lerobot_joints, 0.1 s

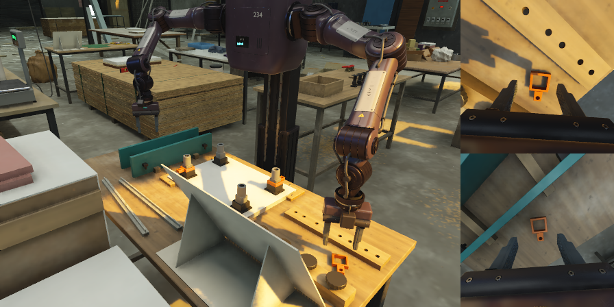R joints 88 83 -124 109 -55 -11 -116, 332 -405 121, 0 1 -100, 74 -67 0, 65. L joints 64 66 -102 64 -53 6 117, 422 536 62, 0 0 -100, -45 89 0, 65. Torso joints 880. Base. Camera 1128 744 625, -70 -58 -42, -65 76 1
{"right_j1.pos": 87.8, "right_j2.pos": 83.0, "right_j3.pos": -124.2, "right_j4.pos": 108.9, "right_j5.pos": -54.9, "right_j6.pos": -11.0, "right_j7.pos": -115.7, "right_grip.pos": 59, "left_j1.pos": 63.7, "left_j2.pos": 66.4, "left_j3.pos": -101.9, "left_j4.pos": 63.5, "left_j5.pos": -52.9, "left_j6.pos": 5.9, "left_j7.pos": 117.1, "left_grip.pos": 59, "t1.pos": 880.0, "forward.pos": 0.0, "left.pos": 0.0, "turn_left.pos": 0.0}

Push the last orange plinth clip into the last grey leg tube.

{"right_j1.pos": 87.7, "right_j2.pos": 84.2, "right_j3.pos": -124.2, "right_j4.pos": 108.6, "right_j5.pos": -54.7, "right_j6.pos": -11.3, "right_j7.pos": -118.7, "right_grip.pos": 59, "left_j1.pos": 63.4, "left_j2.pos": 65.3, "left_j3.pos": -101.8, "left_j4.pos": 60.6, "left_j5.pos": -52.8, "left_j6.pos": 6.9, "left_j7.pos": 116.4, "left_grip.pos": 59, "t1.pos": 879.9, "forward.pos": 0.0, "left.pos": 0.1, "turn_left.pos": 0.0}
